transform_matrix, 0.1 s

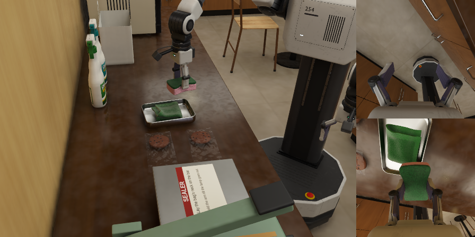R 656 -324 970, -1 0 -100, -43 -90 0, 49. L 679 248 958, 0 0 -100, 0 -100 0, 96. Camera 1554 307 1556, -67 -48 -56, -59 81 1
right matrix: 0.901 -0.433 -0.009 0.656 -0.433 -0.901 0.003 -0.324 -0.009 0.001 -1.000 0.970; gripper: 0.049
left matrix: 1.000 0.000 0.000 0.679 0.000 -1.000 0.002 0.248 0.000 -0.002 -1.000 0.958; gripper: 0.096

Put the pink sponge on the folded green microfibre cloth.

right matrix: 0.802 -0.597 0.002 0.710 -0.597 -0.802 0.002 -0.331 0.001 -0.003 -1.000 0.948; gripper: 0.048
left matrix: 1.000 0.000 -0.001 0.680 0.000 -1.000 0.001 0.248 -0.001 -0.001 -1.000 0.958
